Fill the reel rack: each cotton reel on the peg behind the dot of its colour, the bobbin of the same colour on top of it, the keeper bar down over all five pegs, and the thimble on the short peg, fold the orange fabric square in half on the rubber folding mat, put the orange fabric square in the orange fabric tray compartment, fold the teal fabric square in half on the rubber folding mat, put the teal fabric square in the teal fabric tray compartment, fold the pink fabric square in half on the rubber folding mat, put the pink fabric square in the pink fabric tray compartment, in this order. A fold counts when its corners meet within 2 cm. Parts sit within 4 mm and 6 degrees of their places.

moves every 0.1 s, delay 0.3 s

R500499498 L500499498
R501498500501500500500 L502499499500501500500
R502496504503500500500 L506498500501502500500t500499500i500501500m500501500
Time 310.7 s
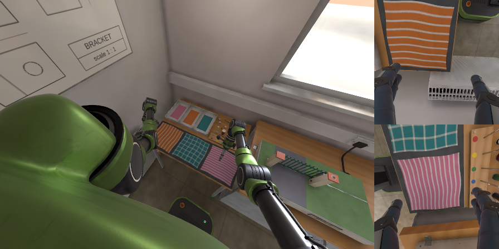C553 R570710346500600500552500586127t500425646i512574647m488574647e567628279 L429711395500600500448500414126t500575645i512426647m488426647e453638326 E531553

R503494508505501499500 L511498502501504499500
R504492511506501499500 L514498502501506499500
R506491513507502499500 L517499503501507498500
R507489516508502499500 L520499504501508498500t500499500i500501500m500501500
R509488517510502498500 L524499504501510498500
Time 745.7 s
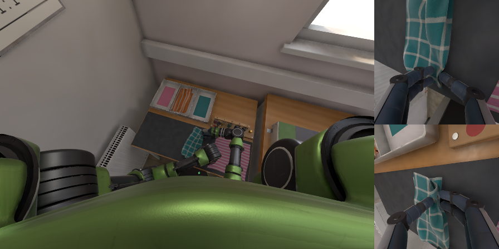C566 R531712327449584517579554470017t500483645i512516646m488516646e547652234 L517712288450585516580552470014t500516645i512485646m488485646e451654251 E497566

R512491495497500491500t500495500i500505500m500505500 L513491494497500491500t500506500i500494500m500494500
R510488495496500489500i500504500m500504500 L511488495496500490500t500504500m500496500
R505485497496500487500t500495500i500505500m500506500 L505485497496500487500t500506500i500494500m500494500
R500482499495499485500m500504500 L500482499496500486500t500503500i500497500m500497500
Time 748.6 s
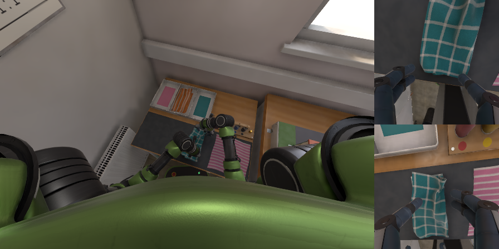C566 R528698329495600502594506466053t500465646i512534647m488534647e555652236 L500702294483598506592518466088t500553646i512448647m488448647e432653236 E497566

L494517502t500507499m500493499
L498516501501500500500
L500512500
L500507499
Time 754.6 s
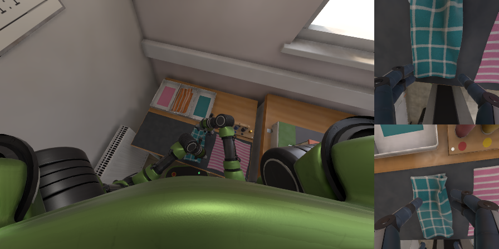C566 R528698329495600502594506466053t500465646i512534647m488534647e555652236 L514703289494600502594506466074t500546646i512454647m488456647e434653240 E497566

Lt500498500i500502500m500502500
Lt500497500i500502500m500502500
L500500499500500499500t500492498i500506499m500506499
Lt500498500i500502500m500502500
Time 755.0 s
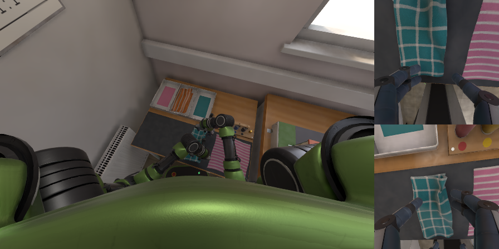C566 R528698329495600502594506466053t500465646i512534647m488534647e555652236 L519702288499600500594501466058t500538646i512462647m488463647e435654241 E497566

Li500501500
hold
hold
hold
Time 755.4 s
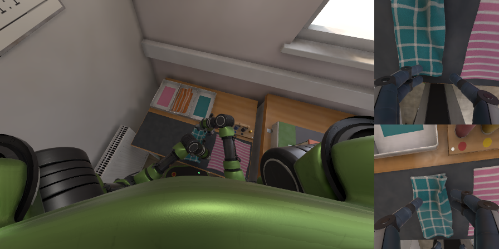C566 R528698329495600502594506466053t500465646i512534647m488534647e555652236 L519702288500600500594500466052t500535646i512465647m488466647e435654241 E497566

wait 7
L496500501500500501500t500503500i500498500m500497500
L490500503501500502500t500504500i500497500m500496500
L482501505502500504500t500510500i500490500m500490500
L475501507502500506500t500503500i500497500m500496500
L472502508503500508500t500509500i500491500m500490500
L471502509503500509500t500504500i500496500m500496500
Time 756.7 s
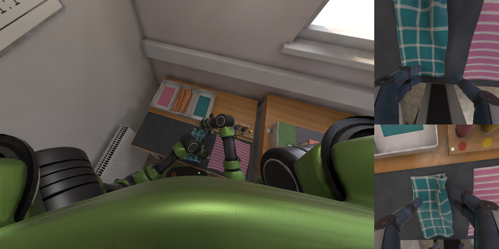C566 R528698329495600502594506466053t500465646i512534647m488534647e555652236 L517702288498600500594502465058t500538646i512463647m488463647e435653241 E497566

L471502509503500509500t500512500i500488500m500489500
L471502509503500509500t500504500i500496500m500496500
L471502509503500507500t500510500i500490500m500490500
L471503509502500505500t500515500i500484500m500484500
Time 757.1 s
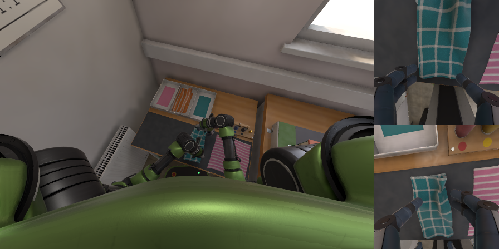C566 R528698329495600502594506466053t500465646i512534647m488534647e555652236 L506703292488599504593513466078t500548646i512453647m488453647e433653238 E497566

L474509508501500503500t500516500i500483500m500483500
L479514506t500511499m500489499
L487517503
L494515501
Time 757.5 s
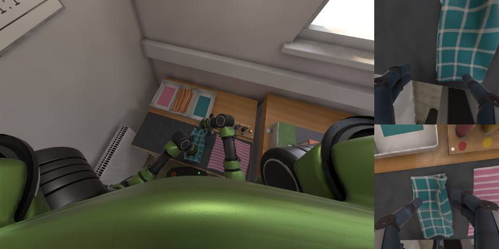C566 R528698329495600502594506466053t500465646i512534647m488534647e555652236 L497704295482598506592519466104t500561646i512440647m488440647e432653236 E497566

L498509500
hold
hold
L500500499
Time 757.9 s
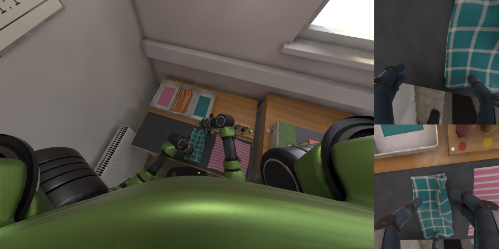C566 R528698329495600502594506466053t500465646i512534647m488534647e555652236 L492710297481598506592520466119t500569645i512433647m488433646e431652233 E497566

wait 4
L501500500
hold
hold
L500499499
hold
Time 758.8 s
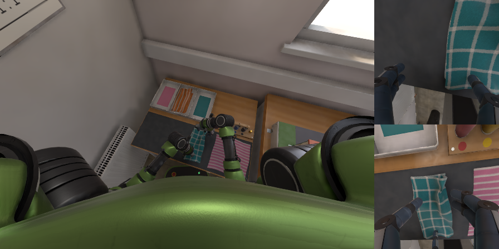C566 R528698329495600502594506466053t500465646i512534647m488534647e555652236 L492710297481598506592521466119t500569645i512433647m488432646e431652233 E497566

hold
L500502499
L500503499
L500503499
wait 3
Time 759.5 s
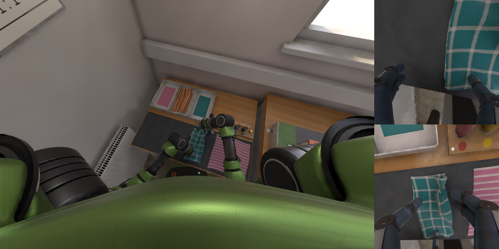C566 R528698329495600502594506466053t500465646i512534647m488534647e555652236 L492711297481598506592521466119t500569645i512433647m488432646e431652233 E497566

hold
hold
L500501499
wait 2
L499501500
hold
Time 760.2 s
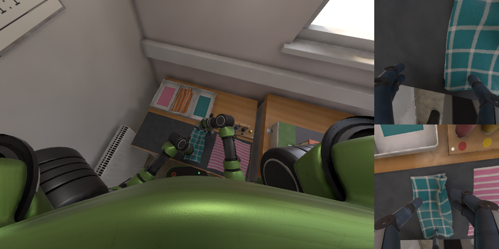C566 R528698329495600502594506466053t500465646i512534647m488534647e555652236 L493711297481598507592521466119t500569645i512433647m488432646e431652233 E497566

L500501499
L500501499
hold
L501501500
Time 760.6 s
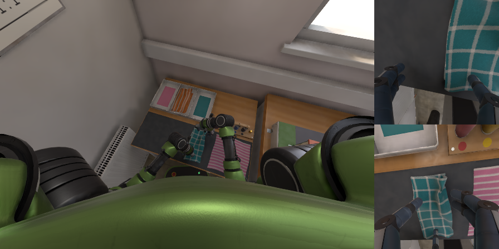C566 R528698329495600502594506466053t500465646i512534647m488534647e555652236 L492712297481598506592520466119t500569645i512433647m488432646e431652233 E497566

L502501500
L504501501
L505500502
L505500502
L505500502
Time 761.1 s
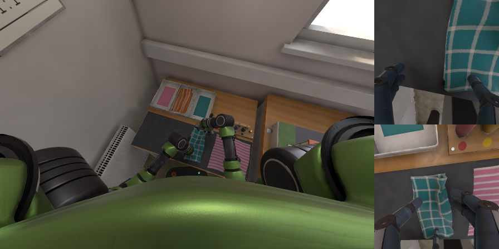C566 R528698329495600502594506466053t500465646i512534647m488534647e555652236 L493712297481598506592520466118t500568645i512433647m488432646e431652234 E497566

L505500502
L505500502
L505500501
L505501501
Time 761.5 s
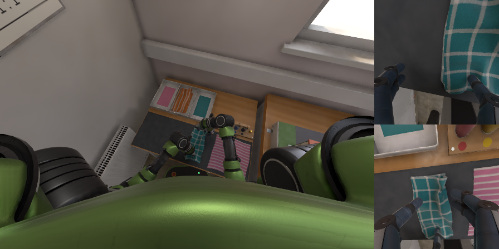C566 R528698329495600502594506466053t500465646i512534647m488534647e555652236 L495712298481598506592520466118t500568645i512433647m488432646e432653235 E497566

L505500502
L505500502
hold
L502501500t500501500
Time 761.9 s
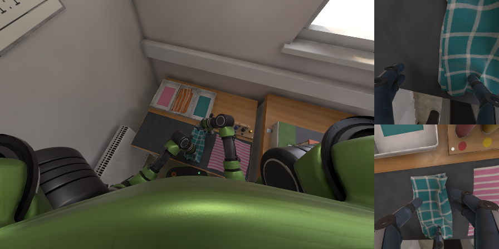C566 R528698329495600502594506466053t500465646i512534647m488534647e555652236 L497712298481598506592520466118t500568645i512433647m488432646e434653237 E497566

hold
hold
hold
L500493499
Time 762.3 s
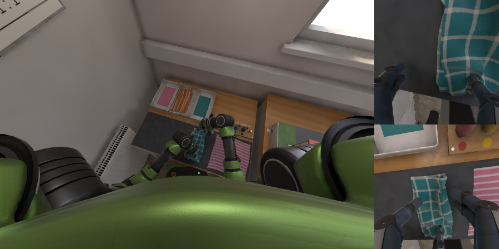C566 R528698329495600502594506466053t500465646i512534647m488534647e555652236 L497712299481598506592520466118t500568646i512433647m488432646e434653237 E497566

L500487500
L497481501
L493480502
L489481503
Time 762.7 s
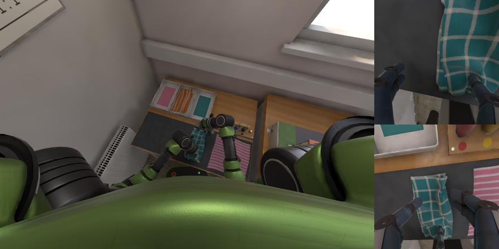C566 R528698329495600502594506466053t500465646i512534647m488534647e555653236 L498710299481598506592520466119t500569646i512433647m488432646e434653237 E497566

L488485503
L491491503
hold
hold
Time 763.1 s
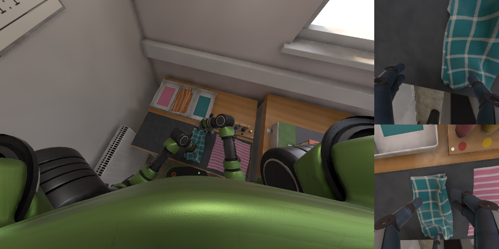C566 R528698329495600502594506466053t500465646i512534647m488534647e555652236 L494703300481598507592520466119t500569646i512433647m488432646e434653236 E497566

hold
hold
hold
hold
hold
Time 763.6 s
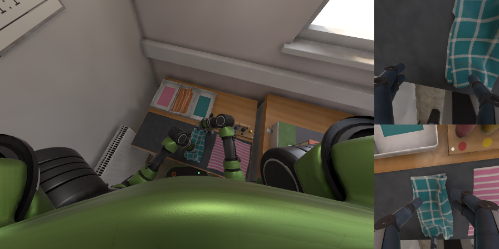C566 R528698329495600502594506466053t500465646i512534647m488534647e555652236 L493703301481598507592521466119t500569646i512433647m488432646e434653236 E497566

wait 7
L498500497
L497500495
L495501491
L493502489
L491503488
L491503488
L491503488
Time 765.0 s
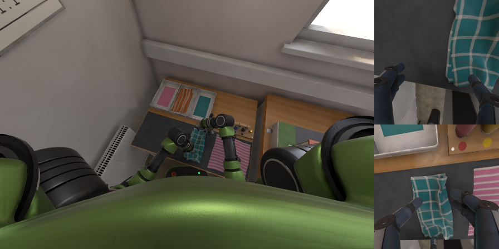C566 R528698329495600502594506466053t500465646i512534647m488534647e555652236 L492703299481598506592521466119t500569646i512433647m488432646e432652234 E497566

L491504488500499501500
L493507489
L494510491
L496512494
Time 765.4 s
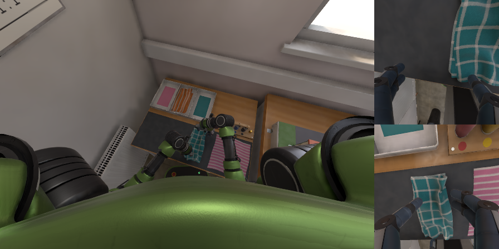C566 R528698329495600502594506466053t500465646i512534647m488534647e555652236 L489704295481598507592521466119t500569646i512433647m488432646e429651230 E497566

L498513497
L499511499
L500509499
hold
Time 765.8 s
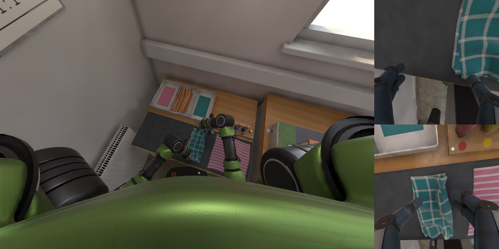C566 R528698329495600502594506466053t500465646i512534647m488534647e555652236 L487708292480598506592521467119t500569646i512433647m488432646e427651228 E497566

L500502499
hold
hold
L500501499
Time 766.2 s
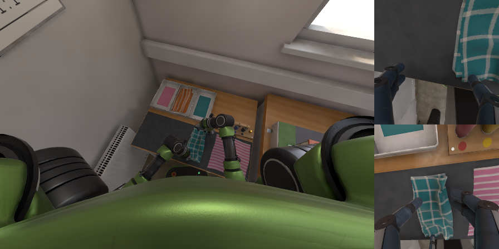C566 R528698329495600502594506466053t500465646i512534647m488534647e555652236 L487711292480598506592521467119t500569646i512433647m488432646e427651228 E497566

hold
L500501500
hold
hold
L500500499
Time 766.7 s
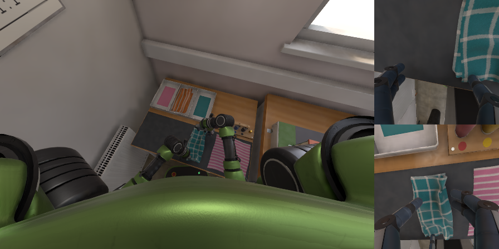C566 R528698329495600502594506466053t500465646i512534647m488534647e555652236 L487711292480598506592521467119t500569646i512433647m488432646e427651228 E497566

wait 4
L500501499
hold
hold
L500501500
hold
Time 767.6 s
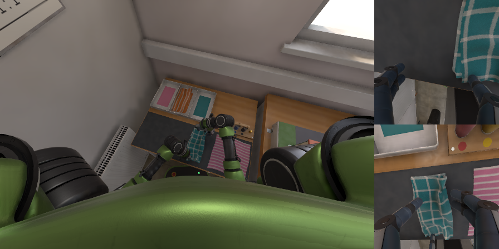C566 R528698329495600502594506466053t500465646i512534647m488534647e555652236 L487711292480598506592521467119t500569646i512433647m488432646e427651228 E497566

Lt500499500
L500501499
hold
L499500501
L498500503
L498500505
L498501505
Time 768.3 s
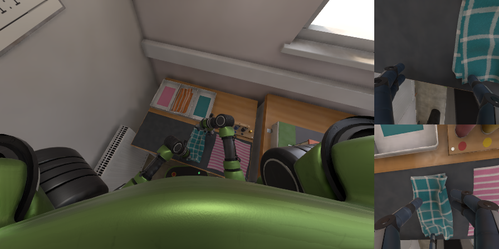C566 R528698329495600502594506466053t500465646i512534647m488534647e555653236 L487712292480598506592521467119t500568645i512433647m488432646e427651228 E497566

L498501505
L498500505
L498500506
L498500506
